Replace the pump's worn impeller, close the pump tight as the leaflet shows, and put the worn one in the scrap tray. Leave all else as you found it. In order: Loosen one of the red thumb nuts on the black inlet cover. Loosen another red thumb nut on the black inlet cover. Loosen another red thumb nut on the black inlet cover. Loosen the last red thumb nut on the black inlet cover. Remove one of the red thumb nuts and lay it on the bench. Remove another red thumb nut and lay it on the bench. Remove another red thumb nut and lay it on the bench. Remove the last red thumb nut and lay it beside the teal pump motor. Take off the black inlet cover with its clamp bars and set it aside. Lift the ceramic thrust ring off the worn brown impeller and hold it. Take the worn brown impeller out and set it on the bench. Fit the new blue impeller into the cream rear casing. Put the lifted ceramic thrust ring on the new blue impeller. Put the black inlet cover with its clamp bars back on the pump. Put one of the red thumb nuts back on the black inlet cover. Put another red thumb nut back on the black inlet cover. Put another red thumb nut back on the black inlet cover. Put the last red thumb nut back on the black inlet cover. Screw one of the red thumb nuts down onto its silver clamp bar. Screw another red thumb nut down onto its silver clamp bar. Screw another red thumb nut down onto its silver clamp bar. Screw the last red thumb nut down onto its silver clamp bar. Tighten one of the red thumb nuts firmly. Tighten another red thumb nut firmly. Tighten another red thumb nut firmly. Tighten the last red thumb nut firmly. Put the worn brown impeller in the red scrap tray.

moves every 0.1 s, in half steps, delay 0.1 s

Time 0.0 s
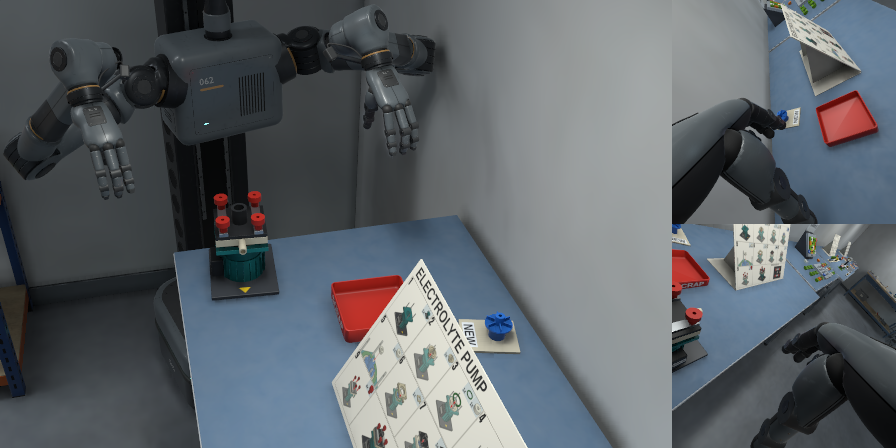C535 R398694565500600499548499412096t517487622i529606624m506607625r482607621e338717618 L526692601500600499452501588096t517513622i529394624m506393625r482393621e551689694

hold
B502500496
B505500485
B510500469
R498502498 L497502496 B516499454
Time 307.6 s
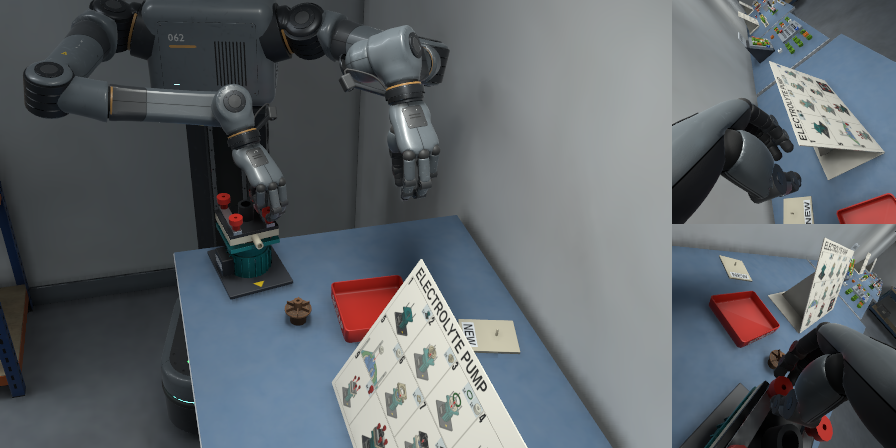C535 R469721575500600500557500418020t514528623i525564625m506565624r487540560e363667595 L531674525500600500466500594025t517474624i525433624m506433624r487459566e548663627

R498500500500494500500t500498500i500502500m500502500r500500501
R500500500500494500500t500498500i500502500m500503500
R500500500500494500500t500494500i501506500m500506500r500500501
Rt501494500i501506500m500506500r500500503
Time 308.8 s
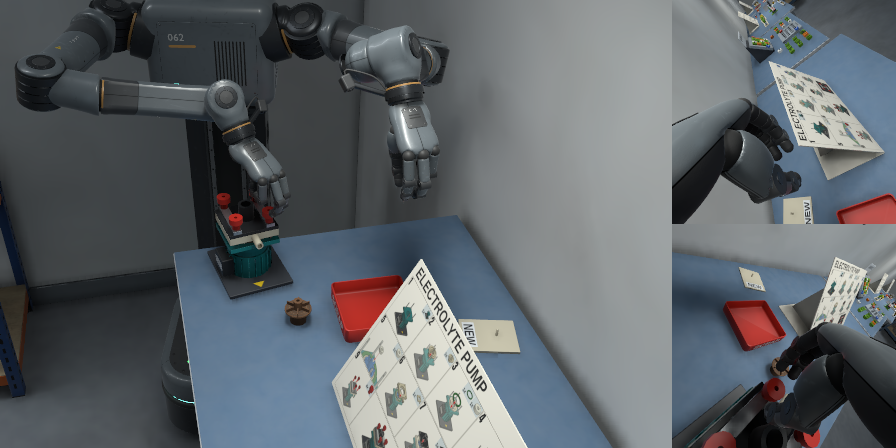C535 R468716576500600500572500431040t517519623i526575625m506576624r487540566e360664596 L531674524500600500466500594025t517474624i525433624m506433624r487459566e548663627

R466486513502408498500e452454517
R466490515502414498500e471464512
R468494513500418500500e487492506
R468498515502416500500e500504500
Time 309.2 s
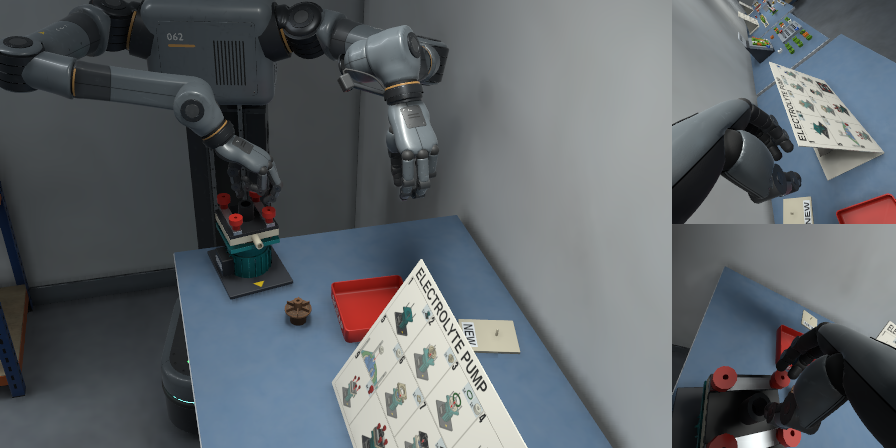C535 R460714579499600499600501498041t517518623i526575625m506576624r487540567e350656600 L530674525500600500466500594025t517474624i525433624m506433624r487459566e548663627

R468498517502412500500e511520494
R464498517502406500500e523536489
R460500520502400500500e534532487
R460502520504396499500e548526485
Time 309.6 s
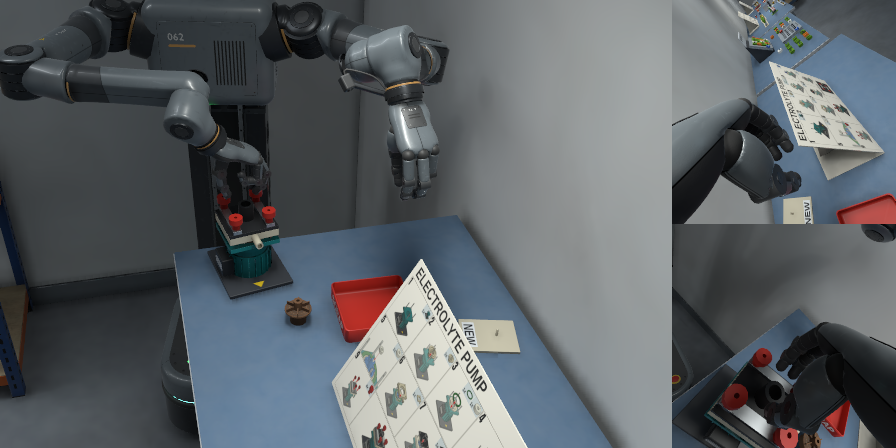C535 R453713582500600499584501555041t517518623i526575625m506576624r487540567e352660599 L530674525500600500466500594025t517474624i525433624m506433624r487459566e548663627

R462504520502396502500e550516485
R466512517502400502500e553510486
R472516514502412502500
R483510509502448502500
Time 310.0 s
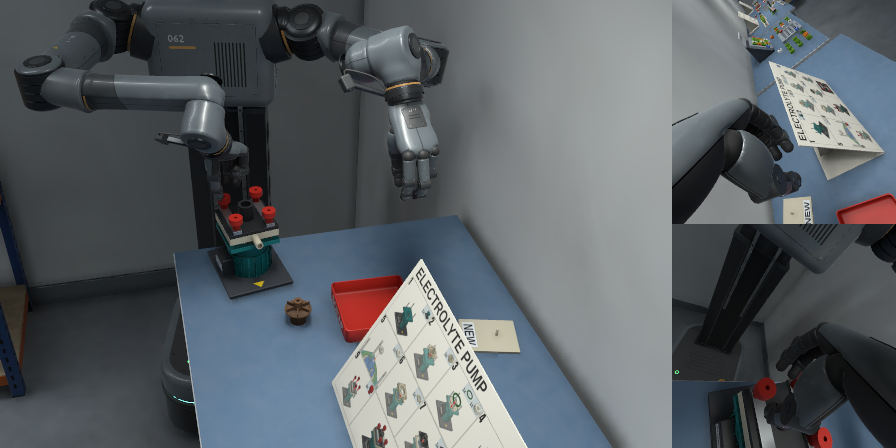C535 R445716586501600500517500599041t517518623i526575625m506576624r487540567e364665595 L531674525500600500466500594025t517474624i525433624m506433624r487459566e548664627

R492504503500482502500
hold
hold
R500512498t500503500i500496500m500497500e506496499 Le502488502
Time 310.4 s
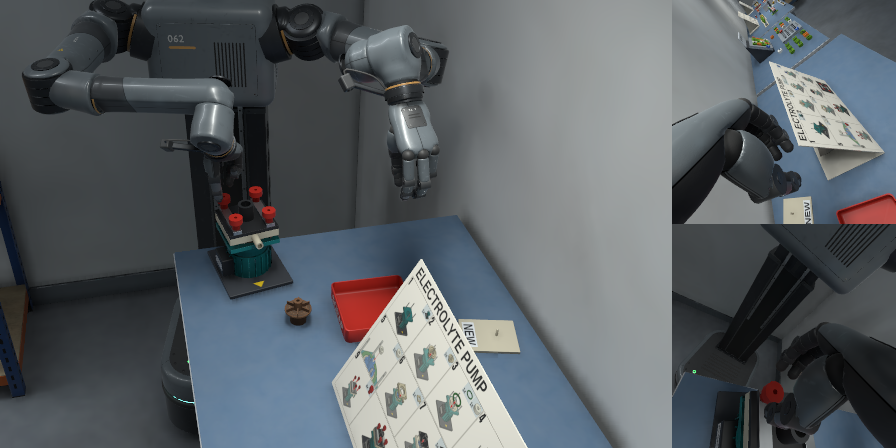C535 R444716587500600500509500600041t517518623i526575625m506576624r487540567e365665595 L530673525500600500466500594025t517474624i525433624m506433624r487459566e548664627

R502524498t500505500i499495500m500495500
R502526498i499495500
R500520500t500504500i499495500m500495500
Rt500503500i499494500m500495500
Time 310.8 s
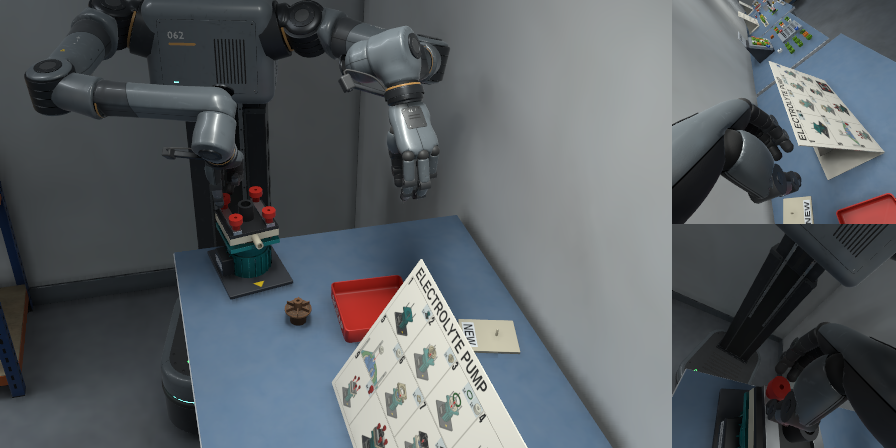C535 R444721586500600500509500600031t517523623i526570625m506571624r487540567e366666595 L531674525500600500466500594025t517474624i525433624m506433624r487459566e548662627

R498502500500498500500i499494500m500495500
R500500500t500503500i500499499m500495500
Rt500503500i500500499m500501500
Rt500503501m500501500
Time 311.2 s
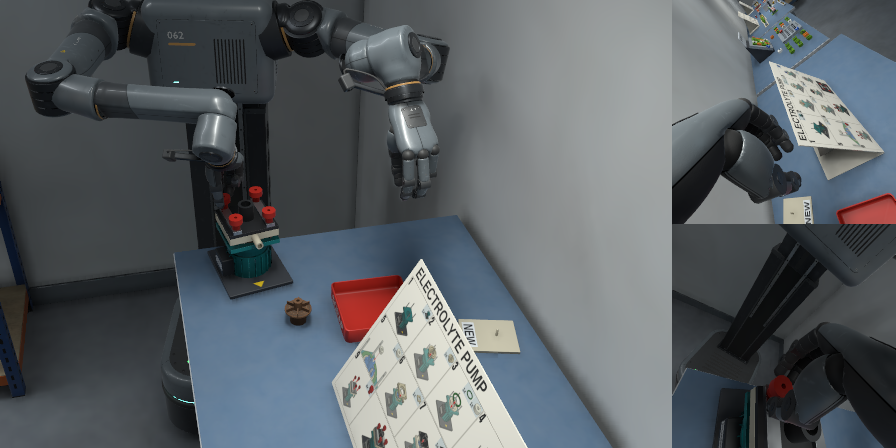C535 R444721586500600500508500600024t517526623i525567624m506567625r487540567e366666595 L530673525500600500466500594025t517474624i525433624m506433624r487459566e548662627

Rt500503500
Rt500504500i500501500
Rt500505500
Rt500499500
Rt501507498i500496499m500495498r500500499
Rt501515495i499492498m500491497r500500497
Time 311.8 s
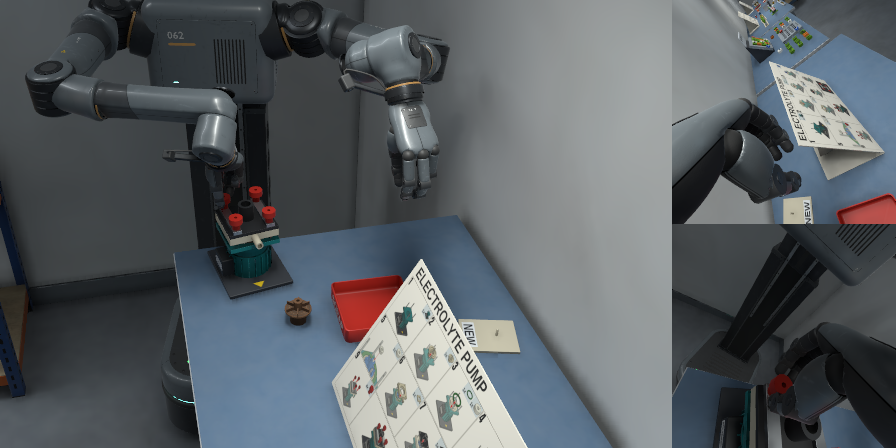C535 R444721586500600500508500600023t517529624i526569624m506568625r487540567e366666595 L530674525500600500466500594025t517474624i525433624m506433624r487459566e548662627

Rt502522492i499489497m500489496
Rr500500497
R498500500500502500500t503521492i499489497m500489496r500500497
R498498502500518500500t503521492r500500497
R500498502500538500500r500500497
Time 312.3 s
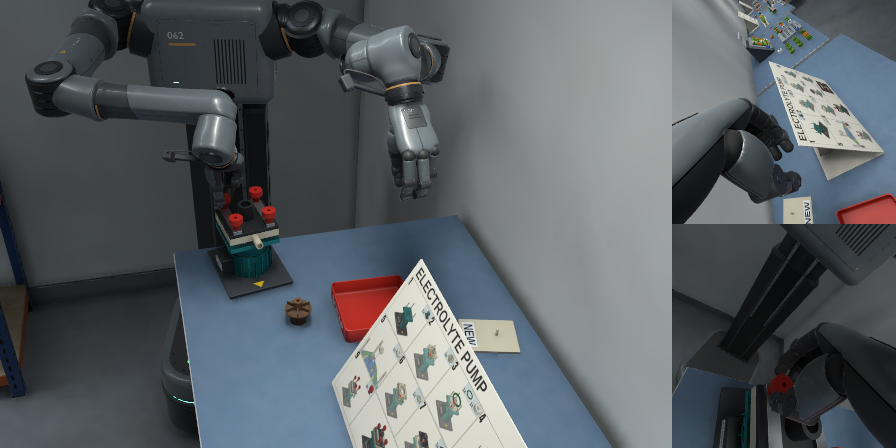C535 R444721586500600500509500600019t516532623i525567624m506566624r487540563e366666595 L531674524500600500466500594025t517474624i525433624m506433624r487459566e548662627

R500500502500562500500r500500497
R501500504498580500500e428492519
R501498504498588500500r500501498
R501500504500588500500t503523492i499489497m500489496
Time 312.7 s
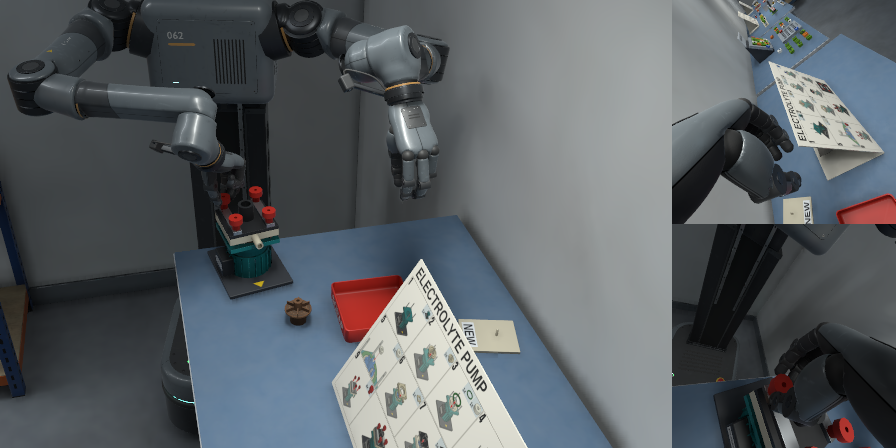C535 R444721586500600500550501587018t517531623i525567624m506566624r487540559e355666598 L530674524500600500466500594025t517474624i525433624m506433624r487459566e548662627

R503500504500588500500r500501499e430476531
R502500502500588500500r500501499
R502500502500586500500r500501499
R502500500500584500500
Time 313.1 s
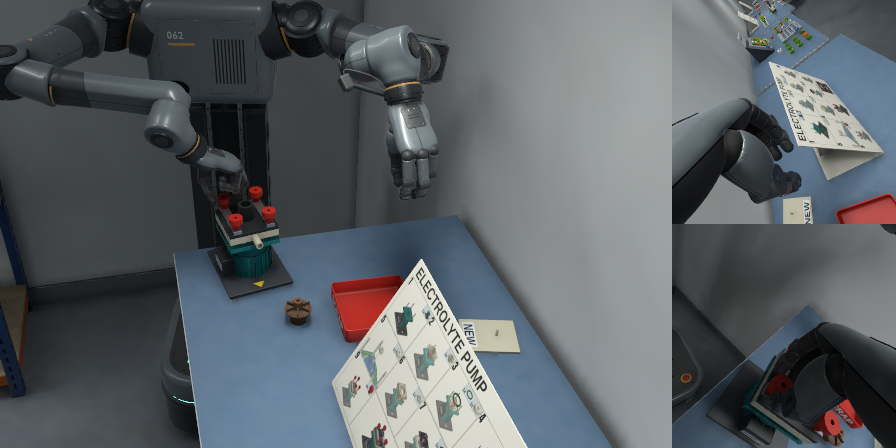C535 R444721587499600500593501537018t517531623i525566624m506565624r487541558e340661604 L530673525500600500466500594025t517474624i525433624m506433624r487459566e548662627

R504502501500582500500e471506520 Le502500500
R504502501500584500500e478536515 Le502500500
R504500499500586500500t505525491i499489497r500501499
R504500499498588500500
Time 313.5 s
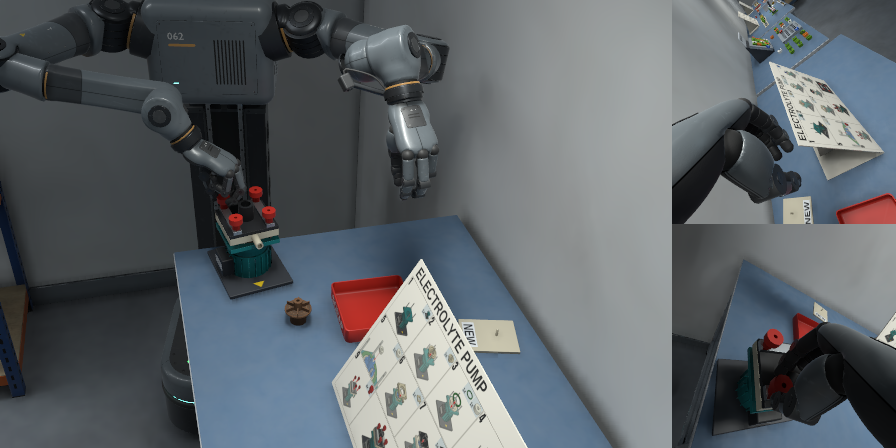C535 R444721587499600500597501475015t515532623i525565623m506564623r487542557e333662609 L530673525500600500466500594025t517474624i525433624m506433624r487459566e548662627

R504500499498590500500
R504500497498592500500
R504500497498590502500
R504500497500590502500
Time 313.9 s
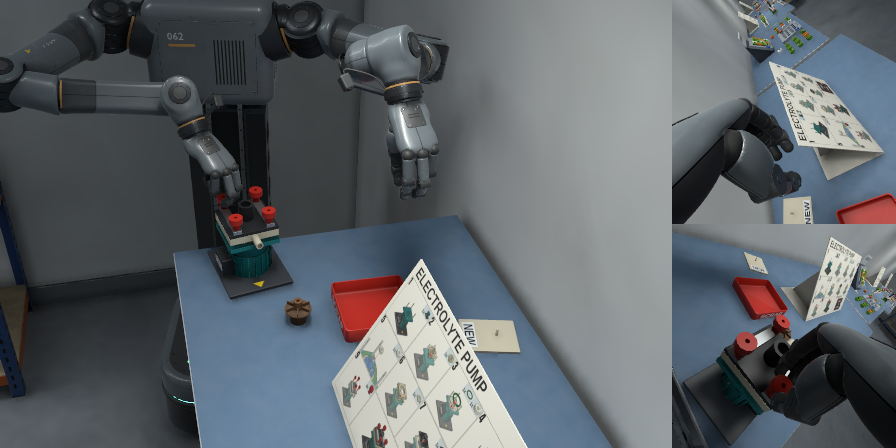C535 R445721588500600500554500416018t514531623i525565624m506565624r486543556e341673605 L530673525500600500466500594025t517474624i525433624m506433624r487459566e548662627

R503500495500592502500t509525491m500488496e584514463
R501500496499592504500e592506466
R499500496499568504500e571500477
R499500496499532504500t511526490i499491497
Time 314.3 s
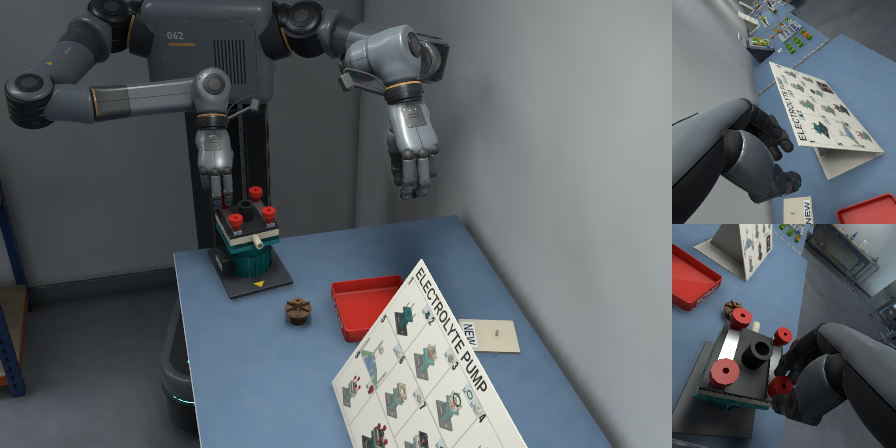C535 R446721588501600500493500400018t513531623i525564624m506567625r486543556e358676598 L531673525500600500466500594025t517474624i525433624m506433624r487459566e548662628

hold
R494500499
R498500500500500500500i499493498m500486494
hold
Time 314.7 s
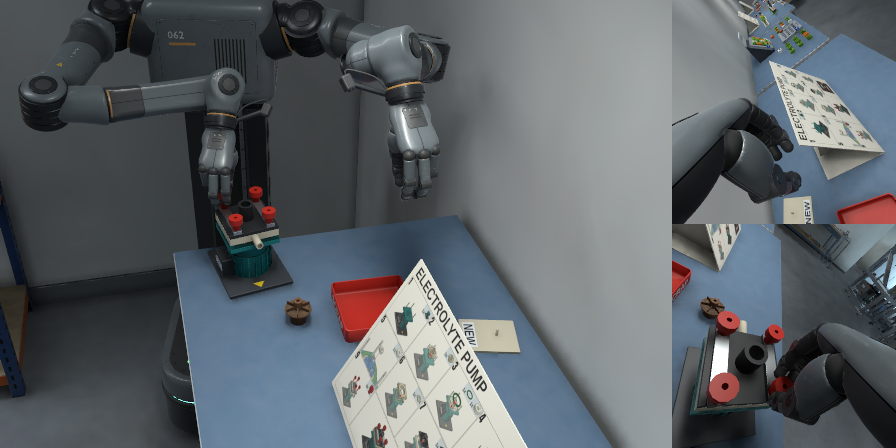C535 R446721587500600499486499401017t517531623i525563623m506567625r486543556e359675598 L531674525500600500466500594025t517474624i525433624m506433624r487459566e548662628

hold
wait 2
R500500500500500500500
hold
hold
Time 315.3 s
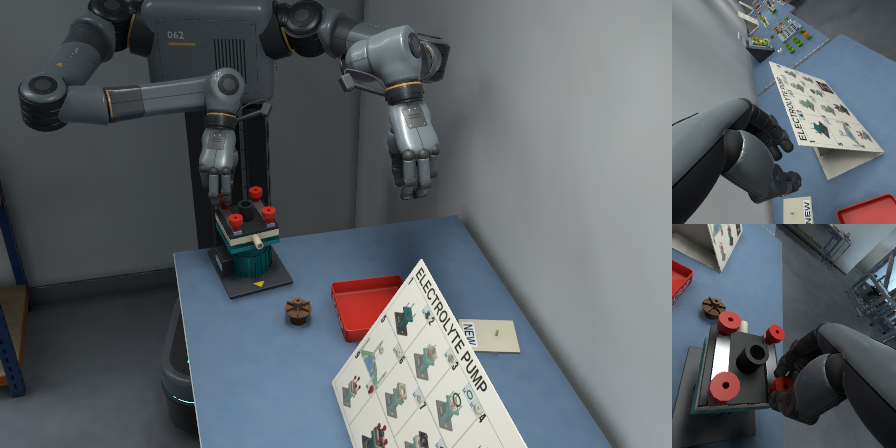C535 R446721587500600499487499401017t517532623i525564624m506567625r486543556e359675598 L530674525500600500466500594025t517474624i525433624m506433624r487459566e548662628

hold
R496500499t504516495i500495499m500490497
R493500497502500500500t501504499i500499500m500497499
R493500497502498502500t500499500i500501500m500501500
R496500499500498502500t500499500i500502500m500502500
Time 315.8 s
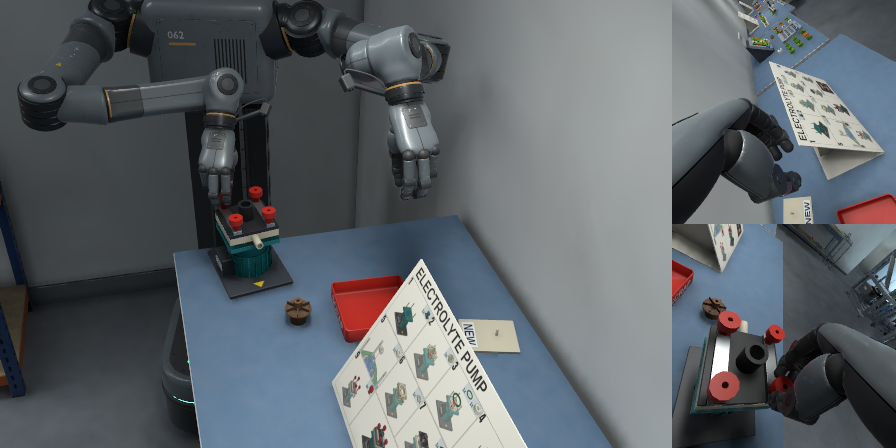C535 R446721587500600500487500401018t517531623i525564624m506567625r486543556e358675598 L531674525500600500466500594025t517474624i525433624m506433624r487459566e548662628

R496500499500496500500t500499500i500502500m500503500
R498500500500496500500t500499500i500503500m500503500
Rt500493500i501507500m500506500r500499503
R500500500500498500500t499491500i501507501m500504500r500499505
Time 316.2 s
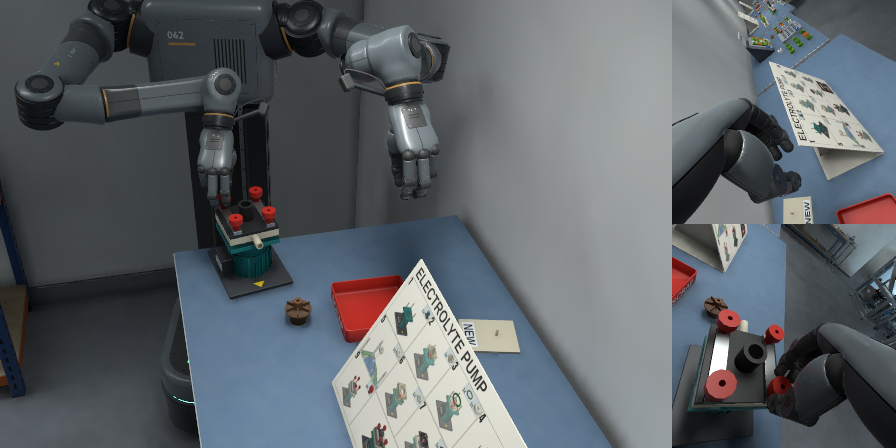C535 R445721587500600500490500400024t518528624i525567624m506570625r486543556e357675598 L530674525500600500466500594025t517474624i525433624m506433624r487459566e548662628

Rt499493500m500502500r500499505
Ri500501501r500499505
R498496500t500500499r500499505 L496502501500502500500t500503500i500497500m500497500
R498478498t500501500r500499505 L481514507500510500500t500507500i501493500m500493500
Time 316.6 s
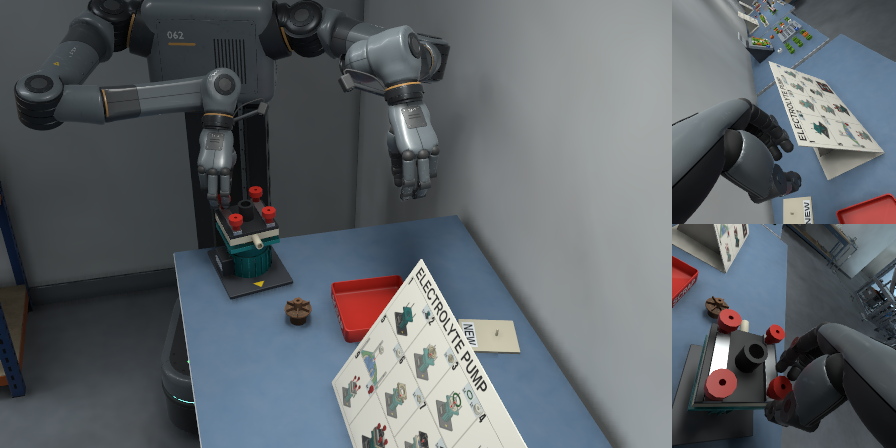C535 R445721587500600500491500400037t517520624i526573625m506574625r487542562e357675598 L530674524500600500466500594025t517474624i525433624m506433624r487459566e548662628

R493460495i500500499 L463530511500520500500
R474454474 L446548516500532500500
R450458447500498500500 L431564522500542500500
R429466430500494500500e416468531 L421576524500548502500
